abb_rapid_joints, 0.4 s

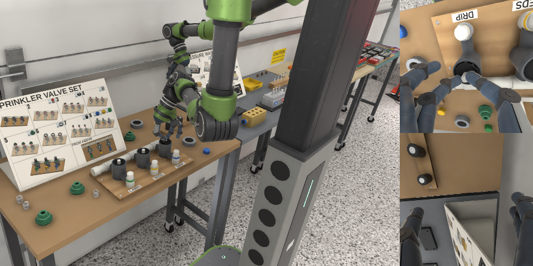R joints 0 49 27 0 -116 0, 643 -224 171, 0 0 -100, 100 0 0, 126, tips 0 -75 146, 12 74 147, -12 74 147. L joints -29 -12 104 -32 -96 -76, 374 106 100, 4 -16 -99, 24 96 -14, 19, tips 0 7 144, 12 -46 147, -12 -13 149. Torso joints 840. Camera -433 893 792, 55 -67 -50, -73 -67 11
T_ROB_R: MoveAbsJ [0.3,49.2,26.8,-0.2,-115.9,-0.3], vmax, fine, tool0;
T_ROB_R: g_MoveTo 126.1;
T_ROB_R: Set_thumb [0.0,-74.8,145.6];
T_ROB_R: Set_index [11.5,73.6,146.7];
T_ROB_R: Set_middle [-11.5,73.6,146.7];
T_ROB_L: MoveAbsJ [-29.0,-11.9,103.9,-31.8,-95.9,-75.6], vmax, fine, tool0;
T_ROB_L: g_MoveTo 19.5;
T_ROB_L: Set_thumb [0.0,7.4,144.0];
T_ROB_L: Set_index [11.5,-45.6,146.7];
T_ROB_L: Set_middle [-11.5,-12.8,149.2];
Set_torso [840.2];

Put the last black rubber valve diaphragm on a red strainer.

T_ROB_L: MoveAbsJ [-29.2,-11.9,103.3,-31.8,-95.4,-75.1], vmax, fine, tool0;
T_ROB_L: g_MoveTo 4.6;
T_ROB_L: Set_thumb [0.0,0.1,141.1];
T_ROB_L: Set_index [11.5,-46.0,146.7];
T_ROB_L: Set_middle [-11.5,-1.8,144.8];
